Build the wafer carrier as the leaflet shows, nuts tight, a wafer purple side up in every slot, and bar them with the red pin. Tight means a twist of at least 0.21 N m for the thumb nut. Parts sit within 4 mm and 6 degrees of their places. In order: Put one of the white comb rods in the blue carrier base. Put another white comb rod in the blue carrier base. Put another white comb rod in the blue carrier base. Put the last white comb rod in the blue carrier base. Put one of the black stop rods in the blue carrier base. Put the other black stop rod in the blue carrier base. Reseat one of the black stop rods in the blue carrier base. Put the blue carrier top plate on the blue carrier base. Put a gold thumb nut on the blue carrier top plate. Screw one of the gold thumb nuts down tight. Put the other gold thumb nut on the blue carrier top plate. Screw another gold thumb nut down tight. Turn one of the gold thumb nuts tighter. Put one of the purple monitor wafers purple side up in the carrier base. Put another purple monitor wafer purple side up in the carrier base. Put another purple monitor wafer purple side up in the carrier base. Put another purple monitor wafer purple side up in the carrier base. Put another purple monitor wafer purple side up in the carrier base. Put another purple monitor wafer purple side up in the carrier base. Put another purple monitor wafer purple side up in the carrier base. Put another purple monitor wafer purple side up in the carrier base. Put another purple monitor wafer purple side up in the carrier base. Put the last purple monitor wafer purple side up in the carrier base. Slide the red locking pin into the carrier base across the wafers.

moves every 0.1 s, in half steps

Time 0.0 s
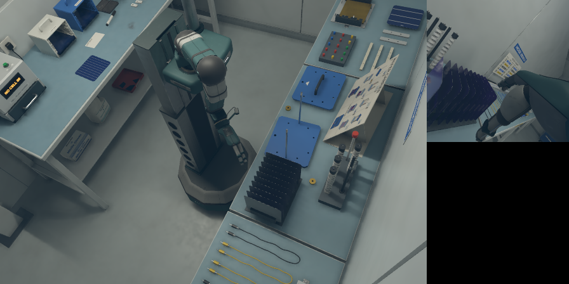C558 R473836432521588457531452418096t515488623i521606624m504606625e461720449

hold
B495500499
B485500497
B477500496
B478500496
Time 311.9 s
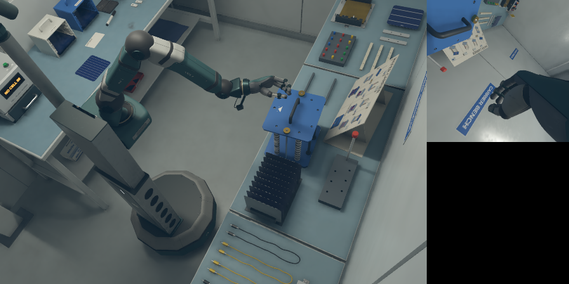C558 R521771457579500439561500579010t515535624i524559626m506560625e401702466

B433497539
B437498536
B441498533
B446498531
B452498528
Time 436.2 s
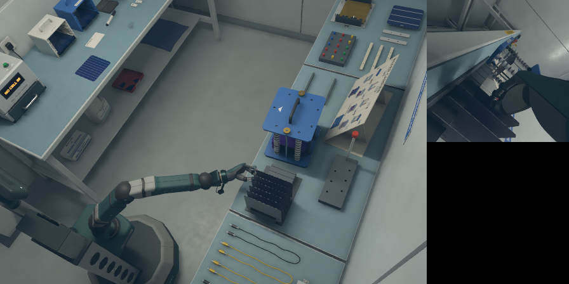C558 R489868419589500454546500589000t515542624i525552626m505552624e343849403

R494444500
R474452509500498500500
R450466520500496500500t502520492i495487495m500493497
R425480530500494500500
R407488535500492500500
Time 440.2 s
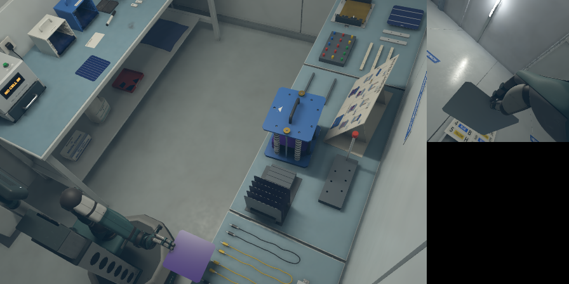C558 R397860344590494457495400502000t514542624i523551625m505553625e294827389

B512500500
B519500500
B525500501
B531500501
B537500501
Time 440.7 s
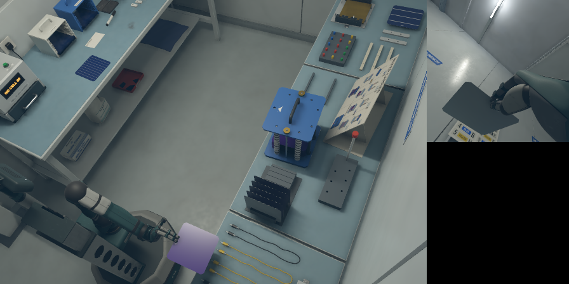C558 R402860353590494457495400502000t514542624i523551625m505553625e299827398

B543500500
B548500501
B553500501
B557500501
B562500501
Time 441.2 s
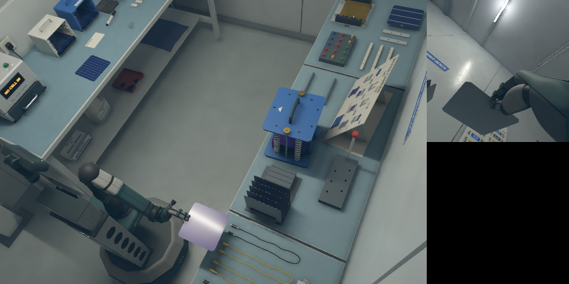C558 R413860376590494457495400502000t514542624i523551625m505553625e310827421

B566500501
B569500501
B571500501
B574500501
B576500501
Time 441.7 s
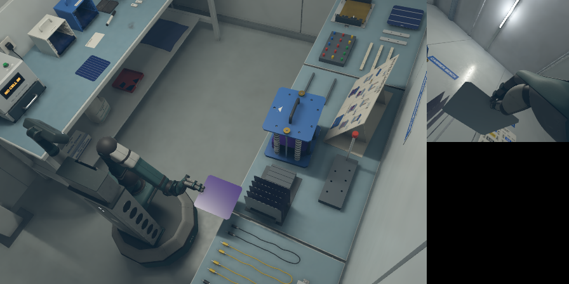C558 R429860409590494457495400502000t514542624i523551625m505553625e326827454

B577500501
B577500501
B577500501
B576500501
B575500502
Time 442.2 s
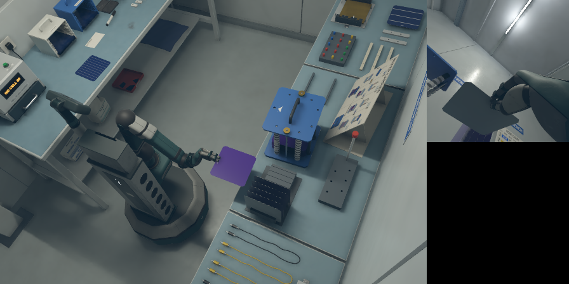C558 R447860445590494458495400502000t514542624i523551625m505553625e343827490

B574500502
B572500501
B569500501
B566500501
B562500501
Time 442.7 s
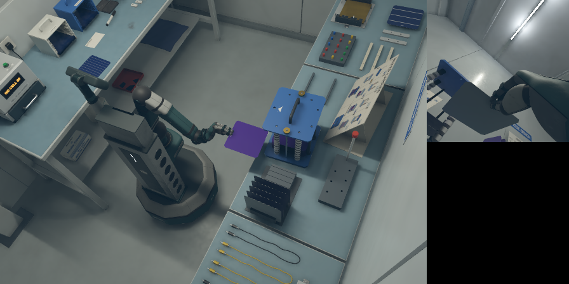C558 R463860479591494458495400502000t514542624i523551625m505553625e359827523

B557500501
B553500501
B548500501
B543500500
B537500500
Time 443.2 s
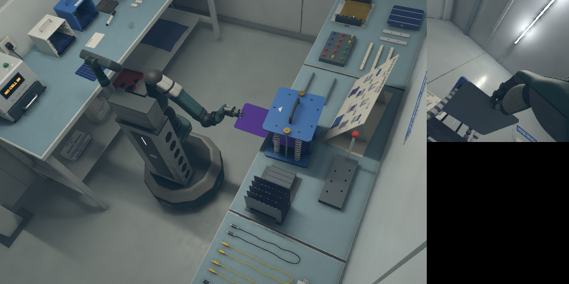C558 R473860502591494458495400502000t514542624i523551625m505553625e370827547

B531500500
B525500501
B519500500
B512500500
B506500500
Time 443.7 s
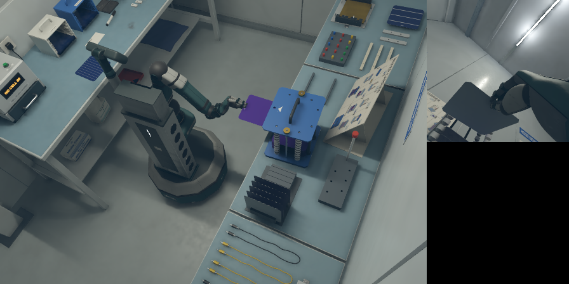C558 R479860515591494458495400502000t514542624i523551625m505553625e375827558

hold
hold
hold
R500500494
R498500490500502500500m500491495
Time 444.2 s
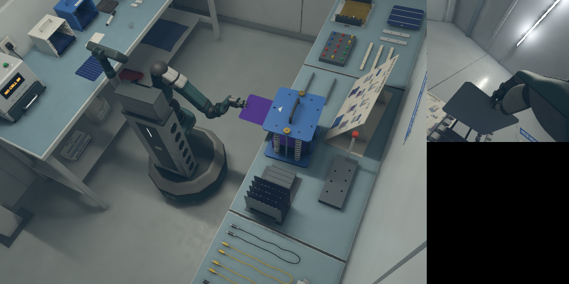C558 R479860515591494458495400502000t514542624i523551625m505553625e376827558

R498502485501502499500
R496502480503502497500
R495504472504502496500
R492504466507502493500
R494504465507502493500
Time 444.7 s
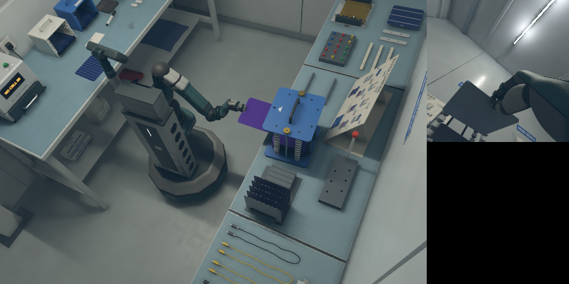C558 R478860509590493457492400499000t514542624i523551625m506553625e378828556

R494504468505502494500
R498504472504502496500
R501502477
R513500482
R522500485
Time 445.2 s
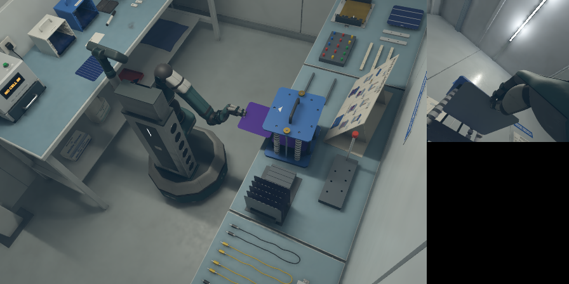C558 R479861502589491456488401497000t514542624i523551625m506553625e382829553

R525500487
R518500492
R510500495
hold
hold
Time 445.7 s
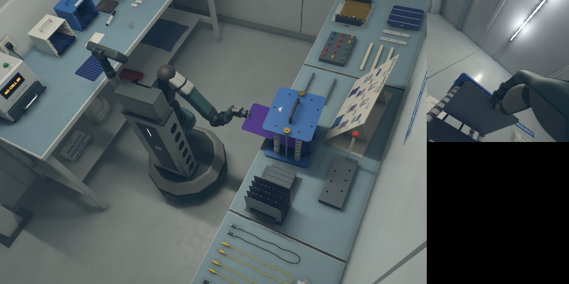C558 R483861500589491456488401497000t514542624i523551625m506553625e385829552

hold
hold
hold
R500500503
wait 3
R505500497
R512502495
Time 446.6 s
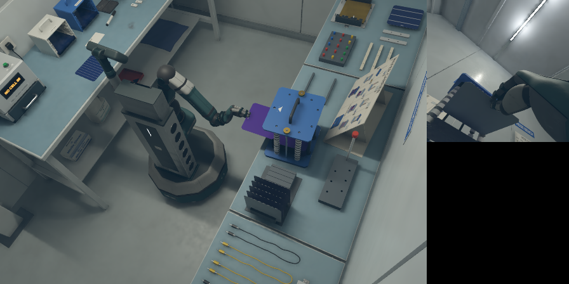C558 R483861501589491456488401497000t514542624i523551625m506553625e385829552

R517502493
R518502492
R521502489500500497500
R525504487500498500500i498489495
R530508487502500504500
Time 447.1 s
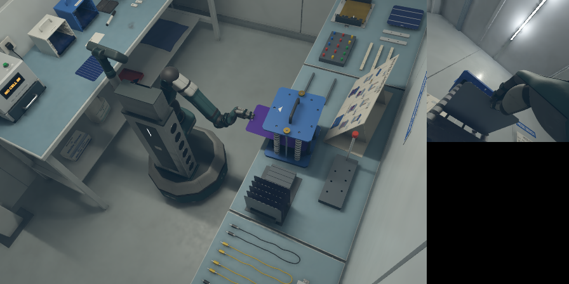C558 R488862498589491456488401497000t514542624i524551625m506553625e390831549

R533508487503500508500
R540510482506498511500
R543508479509498511500
R543506479509498514500
R541504480507500514500
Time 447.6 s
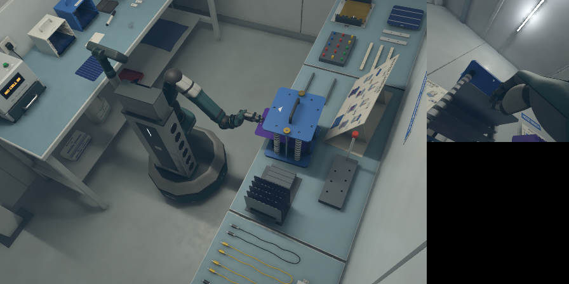C558 R498864493590501457497400491000t515542624i525551625m506553625e394832547

R540502482505500512500
R536502484506500511500
R528500487505500510500
R521498492505500507500t503520491
R514500496
